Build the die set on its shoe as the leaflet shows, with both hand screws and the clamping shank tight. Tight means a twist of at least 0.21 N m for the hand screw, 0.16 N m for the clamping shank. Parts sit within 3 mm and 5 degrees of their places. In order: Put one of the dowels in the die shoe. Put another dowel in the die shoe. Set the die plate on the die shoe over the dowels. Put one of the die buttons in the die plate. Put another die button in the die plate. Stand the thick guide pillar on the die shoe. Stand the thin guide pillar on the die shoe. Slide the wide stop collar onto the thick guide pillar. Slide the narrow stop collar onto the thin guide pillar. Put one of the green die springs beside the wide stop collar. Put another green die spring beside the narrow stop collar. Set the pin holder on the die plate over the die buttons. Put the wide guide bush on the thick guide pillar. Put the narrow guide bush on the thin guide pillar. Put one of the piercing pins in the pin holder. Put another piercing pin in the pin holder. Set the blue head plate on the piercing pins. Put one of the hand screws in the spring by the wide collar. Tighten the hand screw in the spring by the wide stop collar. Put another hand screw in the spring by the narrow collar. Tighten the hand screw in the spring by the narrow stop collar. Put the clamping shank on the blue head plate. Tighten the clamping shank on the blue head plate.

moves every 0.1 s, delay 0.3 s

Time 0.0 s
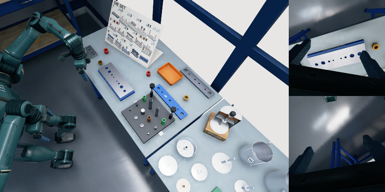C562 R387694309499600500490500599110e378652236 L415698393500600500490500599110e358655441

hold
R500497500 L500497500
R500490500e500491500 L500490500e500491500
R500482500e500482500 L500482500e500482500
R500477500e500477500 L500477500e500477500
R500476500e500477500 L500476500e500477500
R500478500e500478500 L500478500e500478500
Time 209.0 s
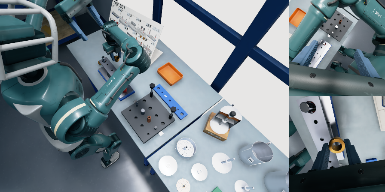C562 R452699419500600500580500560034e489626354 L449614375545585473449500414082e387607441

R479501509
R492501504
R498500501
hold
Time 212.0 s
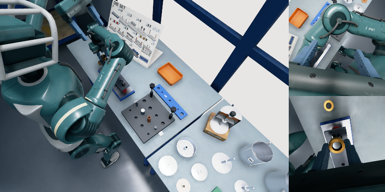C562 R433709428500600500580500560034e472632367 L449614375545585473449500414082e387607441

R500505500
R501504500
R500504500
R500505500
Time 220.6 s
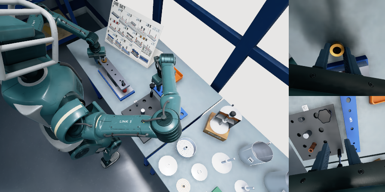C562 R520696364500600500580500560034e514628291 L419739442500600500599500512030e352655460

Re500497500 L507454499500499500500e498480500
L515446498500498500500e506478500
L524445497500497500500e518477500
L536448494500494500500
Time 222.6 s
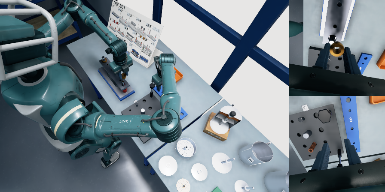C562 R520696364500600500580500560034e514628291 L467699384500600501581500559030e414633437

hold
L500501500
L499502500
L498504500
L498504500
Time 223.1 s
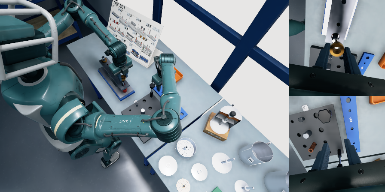C562 R520696364500600500580500560034e514628291 L467699383500600500580500559030e414632436

L498504499
L499503499
L499503499
L498504499
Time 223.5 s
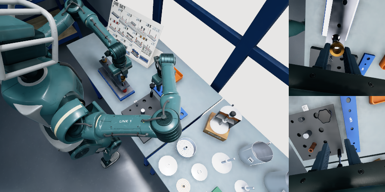C562 R520696364500600500580500560034e514628291 L466701383500600500580500559030e414633436

L498504500
L499504500
L500504500
L500504500
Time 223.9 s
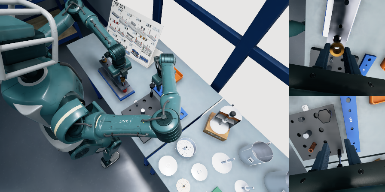C562 R520696364500600500580500560034e514628291 L465703382500600500580500559030e415633436

L500504500
L500504500
L500505500
L500505500
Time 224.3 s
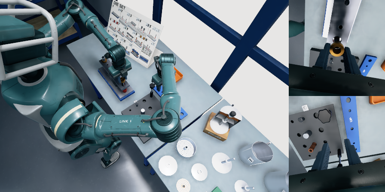C562 R520696364500600500580500560034e514628291 L465704382500600500580500559030e415634436

L500504500
L501504500
L501505500
L500505500
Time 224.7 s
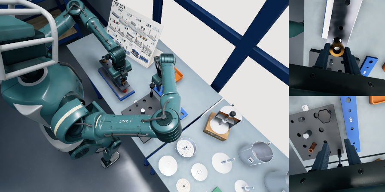C562 R520696364500600500580500560034e514628291 L465706382500600500580500559030e415636436

L500504500
L500504500
L500505500
L500505500
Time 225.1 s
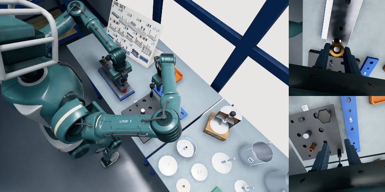C562 R520696364500600500580500560034e514628291 L465708382500600500580500559030e415637436

L500505500
L501505500
L501505500
L500504500
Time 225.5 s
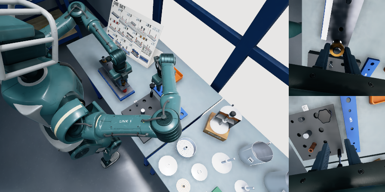C562 R520696364500600500580500560034e514628291 L465711382500600500580500559030e416638436

L500504500
L500504500
L500505500
L500505500
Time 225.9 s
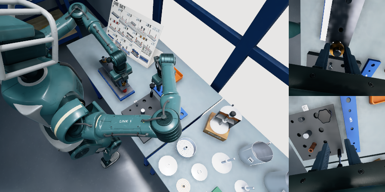C562 R520696364500600500580500560034e514628291 L465713382500600500580500559030e416639436

L500505500e500499500
L500505500
L500504500
L500504500
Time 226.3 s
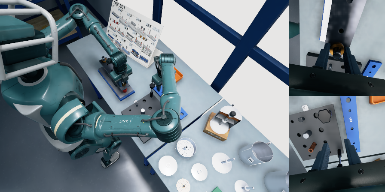C562 R520696364500600500580500560034e514628291 L465715382500600500580500559030e416640436

L500504500
R500500500
hold
hold
L500500500
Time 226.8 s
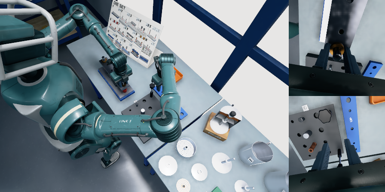C562 R519696364500600500580500560034e514628291 L465716382500600500580500559030e417640436

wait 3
L501500500500500500514
hold
L500500500
hold
hold
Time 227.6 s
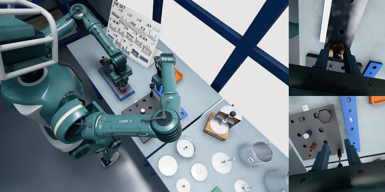C562 R520696364500600500580500560034e514628291 L465716382500600500580500559031e417640436

hold
R493500499 L500495500
R485500497 L500488500500500499496
R471502495 L500478500
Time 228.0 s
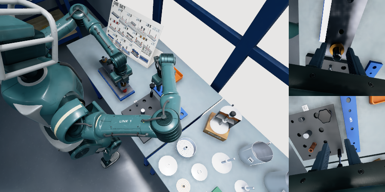C562 R520696364500600500580500560034e514628291 L465716382500600500580500559044e417640436

R460506493 L499472502
R455514491500501500500 L497475511
R454521491e501501502 L493485523
R457530492e502503509 L489495539
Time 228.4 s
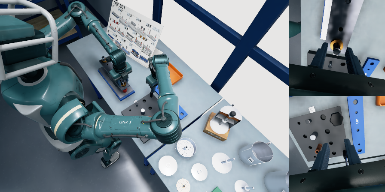C562 R511697363500600500580500560034e513627290 L465709382501600500580499559040e416638436

R463536494e504507514 L485501553e464500527
R471541496e505512517 L483505562e460503529
R479540497e505514518 L482508563500500501500e459506526
R488531498 L482510563e458507522
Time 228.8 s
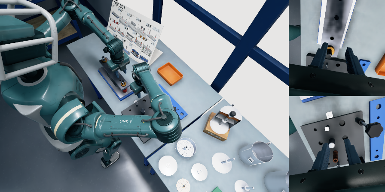C562 R490709359500600500581500559034e514629293 L461704398501600500580499559040e404635445

R495521499e504514505 L482511563
R500510500501501500500e502511500 L482511562
L482512563
L482512563
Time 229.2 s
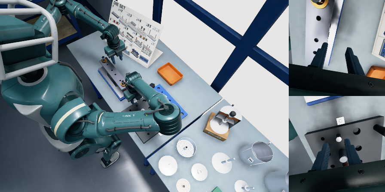C562 R484722358500600499580500559034e516633298 L454707422500600500580500559040e390637453

L483512562
L484511558
L486510550e487504502
L490507536
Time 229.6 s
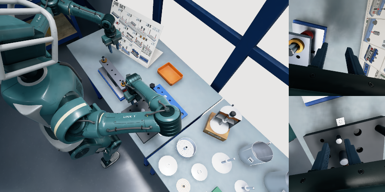C562 R484724358500600500581500559034e516636298 L447712449500600500580500559040e375641458

L494504522
L497502510
hold
hold
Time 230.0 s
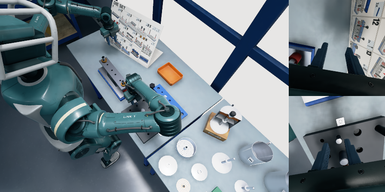C562 R484724358500600500581500559034e516636298 L441716467500600500580500559040e368644460

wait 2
R501504499
R503509499
R504514499e502513499
R503516500e503518498
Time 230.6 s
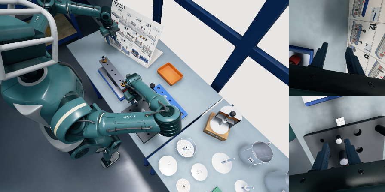C562 R484724358500600500581500559034e516636298 L441716469500600500580500559040e368644460

R502514500e502514500
R501509500e501507501
R500506500
R500504500
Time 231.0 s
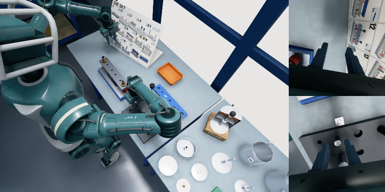C562 R485729357500600500581500559034e517641298 L441716469500600500580500559040e368644460

hold
hold
R500500500500500500466
hold
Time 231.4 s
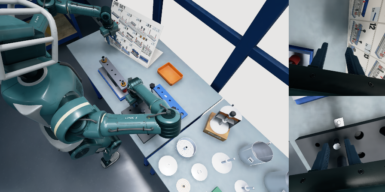C562 R486732357500600500581500559034e517643298 L441716469500600500580500559040e368644460

hold
hold
hold
hold
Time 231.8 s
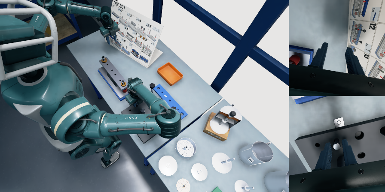C562 R486732357500600500581500559016e517643298 L441716469500600500580500559040e368644460

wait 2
R500493500
R499484500
R499471501
R497460504
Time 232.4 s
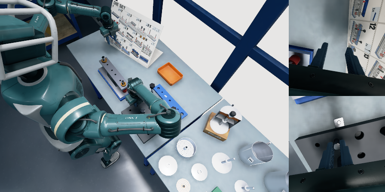C562 R486732357500600500581500559014e517643298 L441716469500600500580500559040e368644460

R491451512
R484448520e494471518
R477449528e492469530
R472454534e489471539
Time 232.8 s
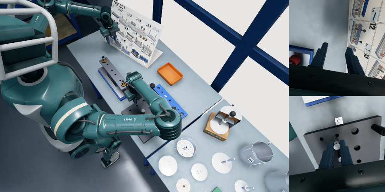C562 R485718359500600501581500559014e516638295 L441716469500600500580500559040e368644460

R468462539
R466469543
R463478547
R462487549e474490556
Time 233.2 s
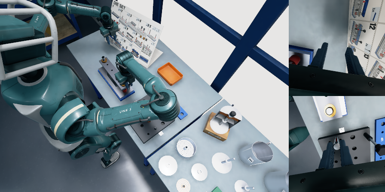C562 R474697372501600500581499559014e513626307 L441716469500600500580500559040e368644460

R461499549500500501500e471496556
R462509548
R468522541
R476530532
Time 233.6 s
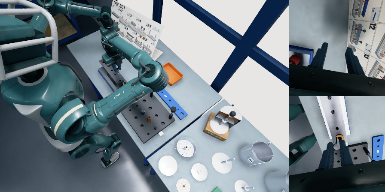C562 R456689394500600499581500559014e501619336 L441716469500600500580500559040e368644460

R487527518
R495520508
R500511502
hold
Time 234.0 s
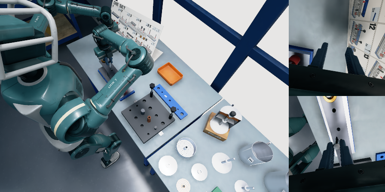C562 R446698408500600499581501559014e492623350 L441716469500600500580500559040e368644460

hold
hold
R501501500
R502503501
R502504501
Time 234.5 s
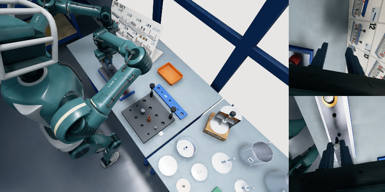C562 R445702409500600500581500559014e491626353 L441716469500600500580500559040e368644460

R502504501
R502505501
R502505501
R502504501
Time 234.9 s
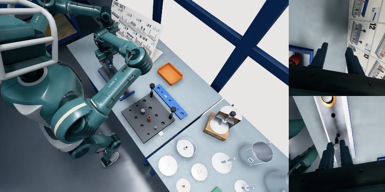C562 R446703409500600500581500559014e491627353 L441716469500600500580500559040e368644460

R502504501
R501504500
R501504500
R500504500
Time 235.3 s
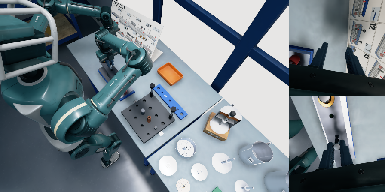C562 R447705409500600500581500559014e491628353 L441716469500600500580500559040e368644460

R500504500
R500504500
R500505500
R500505500
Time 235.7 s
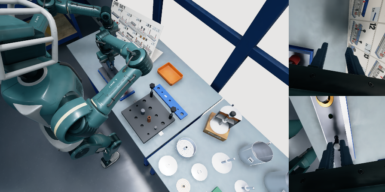C562 R447707409500600500581500559014e492629353 L441716469500600500580500559040e368644460

R500505500
R500505500
R500505500
R500505500
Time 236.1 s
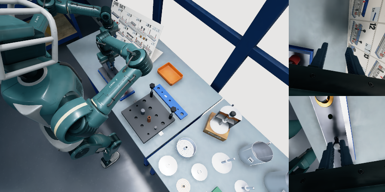C562 R447709409500600500581500559014e492630354 L441716469500600500580500559040e368644460

R500505500
R500505500
R501505500
R501505500
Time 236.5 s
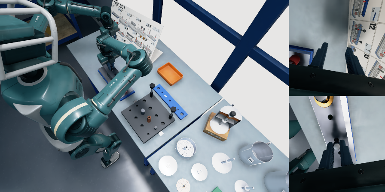C562 R447711409500600500581500559014e492631354 L441716469500600500580500559040e368644460

R501505500
R501506500
R501506500
R501505500
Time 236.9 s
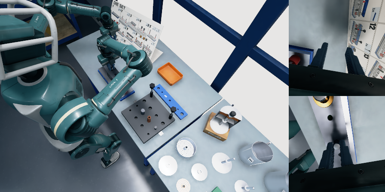C562 R447713409500600500581500559014e492633355 L441716469500600500580500559040e368644460

R501505500
R501505500
R501505500
R501504500
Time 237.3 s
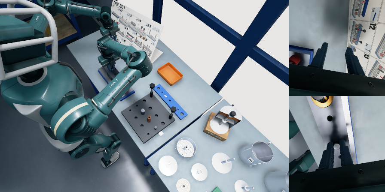C562 R447715409500600500581500559014e492634355 L441716469500600500580500559040e368644460

hold
hold
R500500500
hold
hold
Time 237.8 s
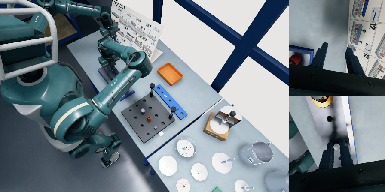C562 R447717409500600500581500559014e492634355 L441716469500600500580500559040e368644460

hold
R501500501500500500515
hold
hold
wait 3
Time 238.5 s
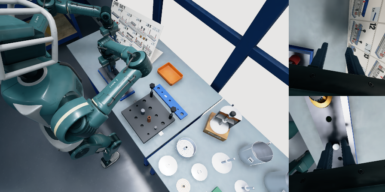C562 R447717409500600500581500559024e491635355 L441716469500600500580500559040e368644460

R500495499
R500488498500500500505
R504477495
R509471488
R520473473500499500500
